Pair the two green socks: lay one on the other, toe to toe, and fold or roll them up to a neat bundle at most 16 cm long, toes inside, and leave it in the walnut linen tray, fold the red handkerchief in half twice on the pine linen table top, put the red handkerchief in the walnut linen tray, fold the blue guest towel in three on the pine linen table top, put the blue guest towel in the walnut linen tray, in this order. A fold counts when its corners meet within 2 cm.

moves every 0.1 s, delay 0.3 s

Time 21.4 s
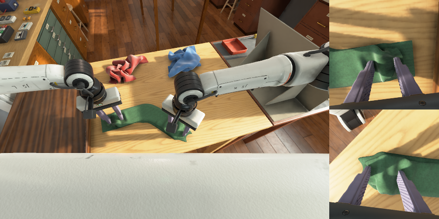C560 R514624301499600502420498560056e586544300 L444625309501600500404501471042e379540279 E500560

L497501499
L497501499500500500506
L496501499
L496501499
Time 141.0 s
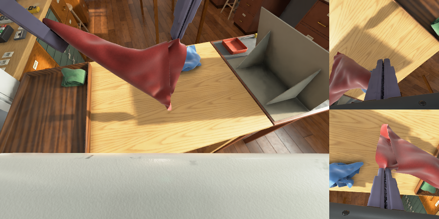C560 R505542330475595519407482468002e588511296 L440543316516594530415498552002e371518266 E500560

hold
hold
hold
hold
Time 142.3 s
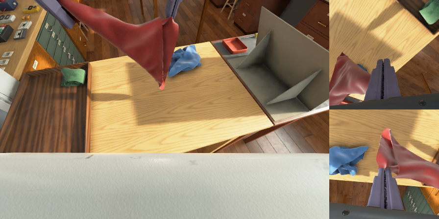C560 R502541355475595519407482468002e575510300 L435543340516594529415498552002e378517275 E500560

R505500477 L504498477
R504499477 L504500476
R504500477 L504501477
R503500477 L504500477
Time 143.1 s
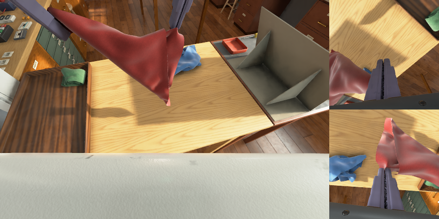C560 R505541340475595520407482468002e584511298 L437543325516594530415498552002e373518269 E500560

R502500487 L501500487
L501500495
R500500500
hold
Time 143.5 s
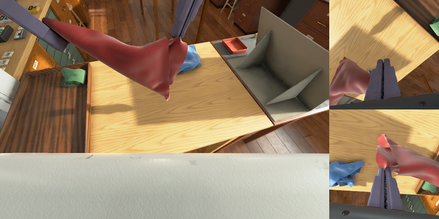C560 R506541330474595520407482468002e589511296 L439544316516594530414498552002e371518266 E500560

hold
hold
hold
hold
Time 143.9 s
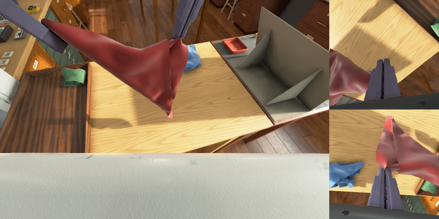C560 R506541330475595519407482468002e589511296 L439544315516594530415499552002e371518265 E500560

hold
hold
hold
hold
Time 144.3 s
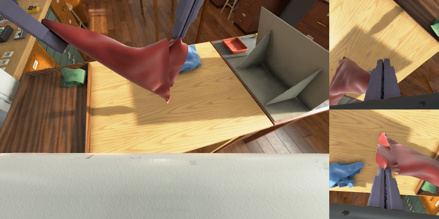C560 R506541330475595519407482468002e589511296 L439544315516594530415498552002e371518265 E500560

hold
hold
hold
hold
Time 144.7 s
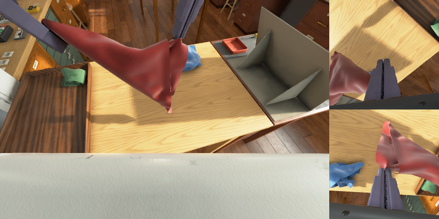C560 R506541330475595519407482468002e589511296 L439544315516594530415498552002e371518265 E500560

hold
hold
hold
hold
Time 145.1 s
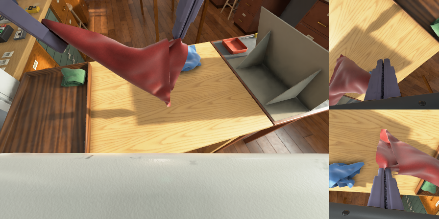C560 R506541330475595519407482468002e589511296 L439544315516594530415498552002e371518265 E500560

hold
hold
hold
hold
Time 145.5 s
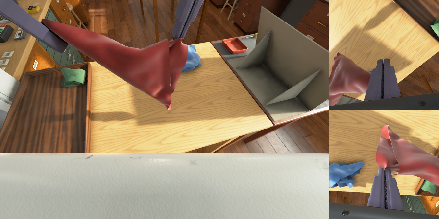C560 R506541330475595519407482468002e589511296 L439544315516594530415498552002e371518265 E500560

hold
hold
hold
hold
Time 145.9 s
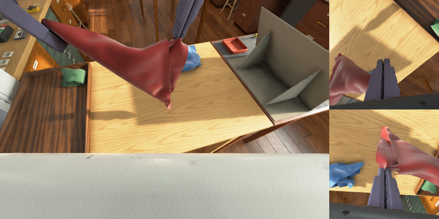C560 R506541330475595519407482468002e589511296 L439544315516594530415498552002e371518265 E500560

hold
hold
hold
hold
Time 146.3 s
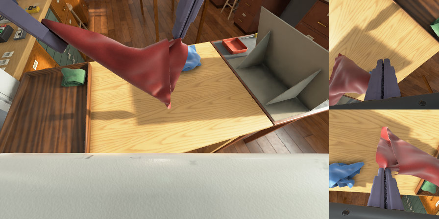C560 R506541330475595519407482468002e589511296 L439544315516594530415498552002e371518265 E500560

R501505495499500500500 L501505494499500500500
R502511488498500499500 L502511488497500501500
R503515483498500498500 L503515484497500502500
R503517480498500498500 L504517481497500502500e497500495
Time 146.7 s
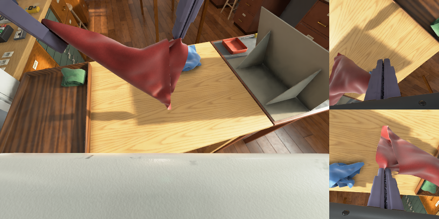C560 R506542330475595519407482468002e589511296 L439544315516594530415499552002e371518265 E500560

R504519479498500499500 L504518480496500502500
R504520479497500499500 L504519480496500501500
R504520481497500498500 L505521481496500501500
R503519483498500498500 L504520482496500502500
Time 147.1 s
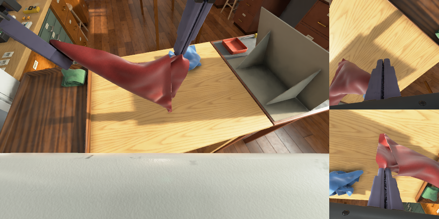C560 R508549322477596517407483468002e591513295 L440551308514596526415498552002e370520264 E500560

R502518487498501498500e503504499 L503518486497500502500
R500517493498501499500 L502517491497500502500
R499516500498500499500 L500516499
R498515505499500499500 L499514506500500499500
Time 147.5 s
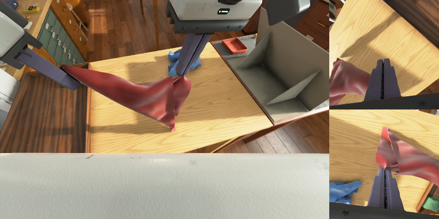C560 R509558314479597514406484469002e594516295 L442559300511597520415499552002e369521263 E500560

R498514511500500499500 L499513511
R497513515501500499500 L498513514
R497513519501500499500 L498513518501500500500e500503501
R497514520501500499500 L497514520502500500500
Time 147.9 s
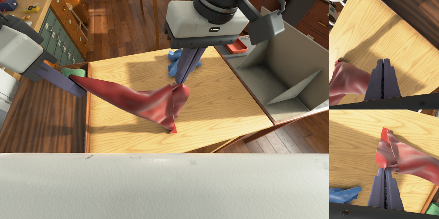C560 R508564315481597512406485470002e593518296 L442566300511598519415499552002e369523263 E500560

R497515519501501499500 L496514520502500499500
R497516519501501499500 L496516519502500499500
R497518518500500499500 L496518519
R497520518500500498500 L496520518
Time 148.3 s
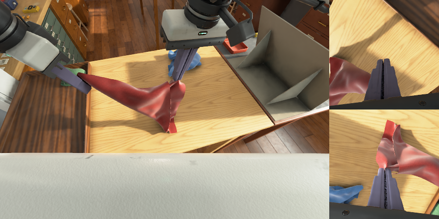C560 R507569323482598512406487470002e591521297 L441571308511597520415499552002e369525264 E500560

R497522519 L497521519501500499500
R497523520500500499500 L497522520
R497524521500500499500 L497524520
R497525521500501498500e490507504 L497525520502500500500
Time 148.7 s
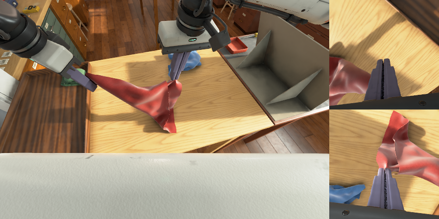C560 R506578331485598512405489470002e587525299 L439580316512597521415499552002e369528265 E500560

R497526519 L497525519
R496525517500500499500 L497526517502499499500
R497525516500500499500 L497525515
R498525514500500498500 L497524514
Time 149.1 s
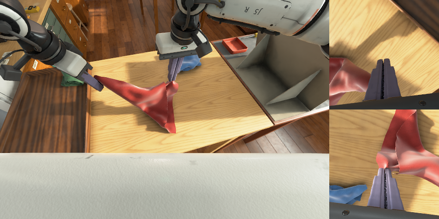C560 R505589340487598512405491471002e583530301 L438591325513597522415499553002e370532267 E500560

R498524512 L499522512501500500500
R498523511500501498500 L500521510
R499524510500501498500 L499521509501499500500
R498524509 L498522508
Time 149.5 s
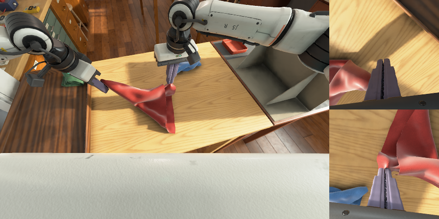C560 R503601346489599511405493470002e578535303 L437602332513596523414499552002e371536269 E500560

R498524508499500499500 L499521507500499500500
R498524508499500498500 L499520507500499500500
R499522507 L499520506
R499519506500500498500 L498518505500499500500
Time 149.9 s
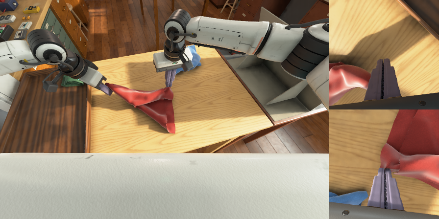C560 R502611351492599510404495471002e573540304 L437612335513596524414499551002e373540271 E500560

R499516505 L498514505
R500513504499500498500 L498511504500499500500
R501507502 L499507502501499500500
hold
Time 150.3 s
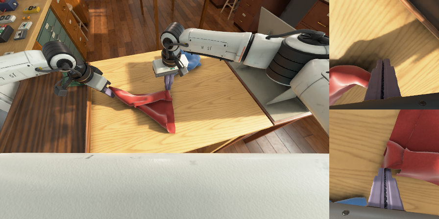C560 R502621354495599509404497471002e567544304 L436620338513596524413499550002e375543273 E500560

hold
hold
hold
R501500501500501500515
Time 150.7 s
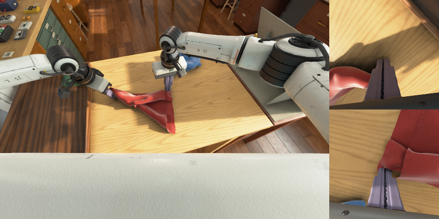C560 R502623354496600508404498471002e565546304 L436622339512596525413499549002e375544273 E500560

R503500501500501500517
R505500501
R506499501500500500519
R505498501
R503497501500499500504
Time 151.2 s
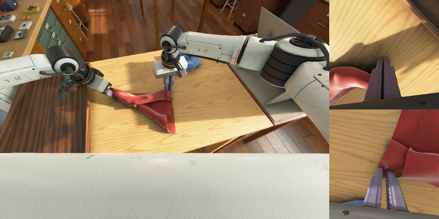C560 R503623355496600508404498472018e565546304 L436622339512596525413499549002e375544273 E500560

R502495500
R501492500500500500504
R500487501
R500483502500500500504
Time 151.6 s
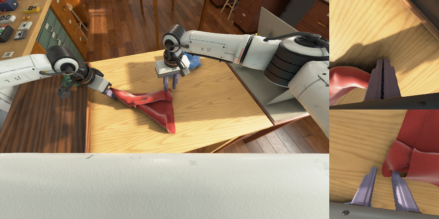C560 R505622355496600508404498471032e567546304 L436622339512596525413499549002e375544273 E500560

R500481502
R500481501500500500505
R500483501
R500487500
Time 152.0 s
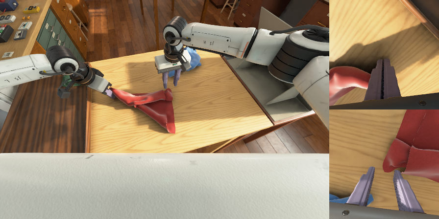C560 R505616356496600508404498472040e568543304 L436622339512596525413499549002e375544273 E500560

R500493499
R500498500
hold
hold
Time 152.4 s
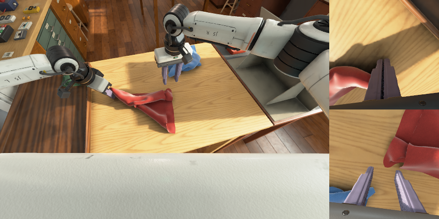C560 R505610356496600508404498471045e569539305 L436622339512596525413499549002e375544273 E500560

R493502499500501500503
R485504498
R479505496500501500500
R477506495500501500500
R477507495500501500494
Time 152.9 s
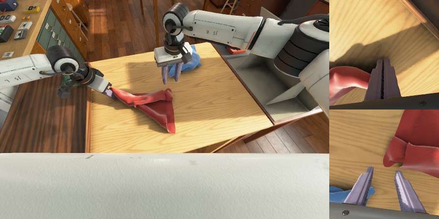C560 R504610356496600508404498472045e568539305 L436622339512596525413498549002e375544273 E500560

R477508495500501500500
R482508496500501500500
R489507498500501500504
R495508499
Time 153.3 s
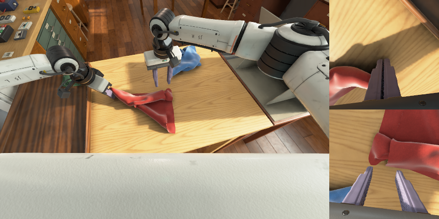C560 R494612354496600508404498474048e559541305 L436622339512596525413498549002e375544273 E500560

R498509499
R500511499
R501512500
R501512501
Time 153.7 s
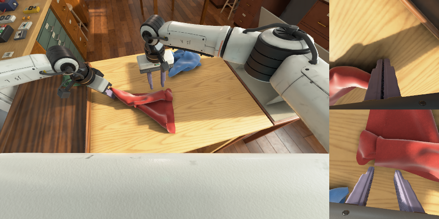C560 R489616353496600508403498475042e554542305 L436622339512596525413498549002e375544273 E500560

R500511501
R500510500
R499509500
R500506500
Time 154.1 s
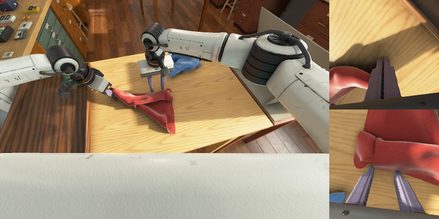C560 R489621353496600508403498475042e553545304 L436622339512596525413499549002e375544273 E500560

R500504500
hold
hold
hold
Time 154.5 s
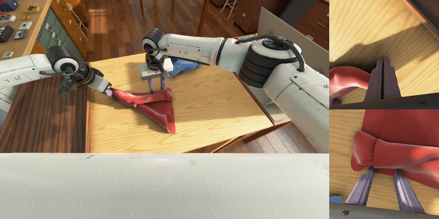C560 R489624353496600508403498475042e553547304 L436622339512596525413498549002e375544273 E500560

R501504499499500503500
R500504499499500506494
R499504499499500504500
R499504499499500502490
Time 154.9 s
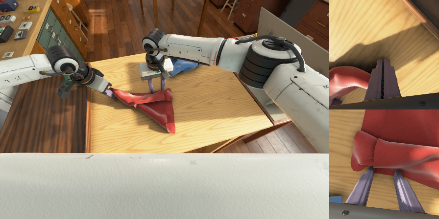C560 R489624353496600508403498475042e553547304 L436622339512596525413498549002e375544273 E500560

R498504499499500501489
R497504498500500501484
R497504498
R497504499499500501494
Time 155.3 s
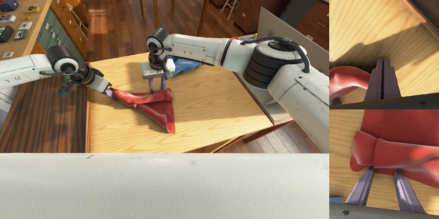C560 R489624353490599507404492475043e556548304 L436622339512596525413498549002e375544273 E500560

R497504499
R497504498500500501494
R497504498
R497504498500500501495
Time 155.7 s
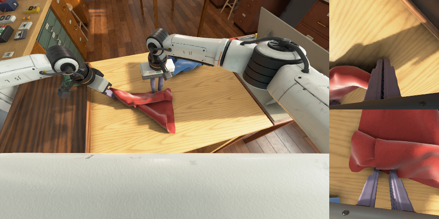C560 R488624353490599507404492475021e555548304 L436622339512596525413498549002e375544273 E500560

R497504498
R497503499499500501497
R497503499
R497503499500500500495 L500500500
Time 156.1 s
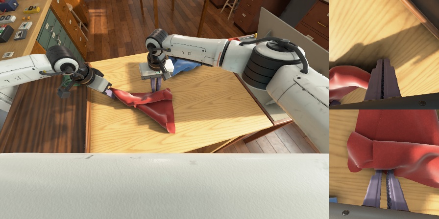C560 R486624352489599507404491475011e555548304 L436622339512596525413498549002e375544273 E500560

R497503498
R497503498
R498503499499499501500
R499503499
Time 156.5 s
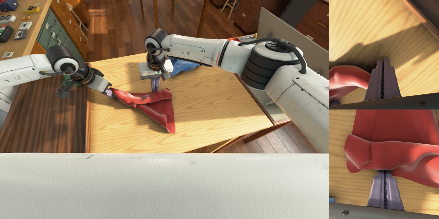C560 R485624352488599506404490475002e554548304 L436622339512596525413498549002e375544273 E500560

hold
hold
hold
R500497499
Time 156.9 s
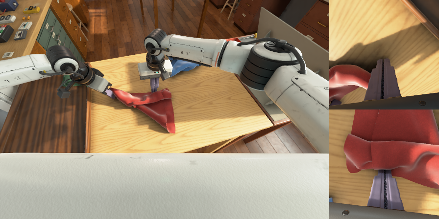C560 R485624352488599506404489474002e554548304 L436622339512596525413498549002e375544273 E500560

R500492500
R500488501
R501488500
R502488501
R502487501
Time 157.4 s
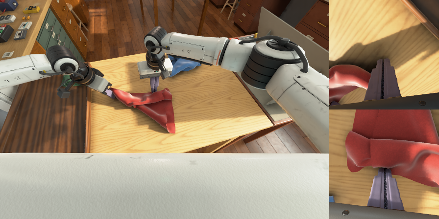C560 R485622352487599506404489474002e555547304 L436622339512596525413499549002e375544273 E500560

R501487500
R501488499
R501488500
R501488500
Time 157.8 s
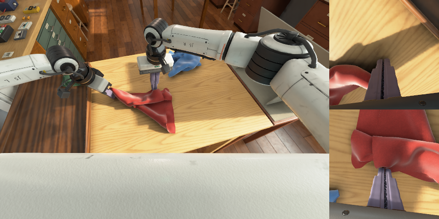C560 R486616352487599506404489474002e556545305 L436622339512596525413499549002e375544273 E500560

R501493500
hold
R500500500
hold
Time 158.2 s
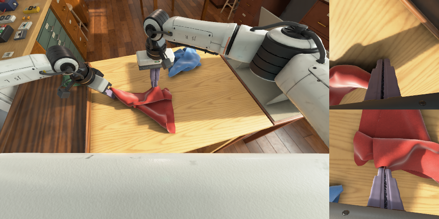C560 R486611352487599506404489474002e557542305 L436622339512596525413499549002e375544273 E500560

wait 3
R501494499501500500500 L501494499
R502488498502500501500 L501487498e498492499
R503482497 L501482497500500499500
R503480496501500501500 L502481497500501499500
